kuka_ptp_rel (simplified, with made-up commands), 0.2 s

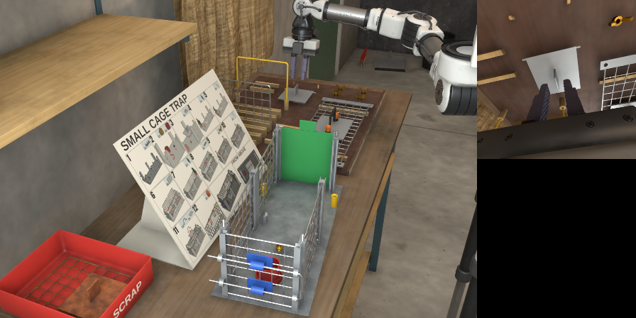R joints 72 95 -86 72 -76 95 -90, 743 -326 87, 0 18 -98, -100 -1 0, 24. Torso joints 575. Base. Camera 265 1237 732, 35 -78 -51, -92 -40 -2

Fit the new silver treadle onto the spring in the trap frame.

PTP_REL {A1 -0.07, A2 -0.38, A3 -0.26, A4 0.15, A5 -0.27, A6 -0.39, A7 0.10}
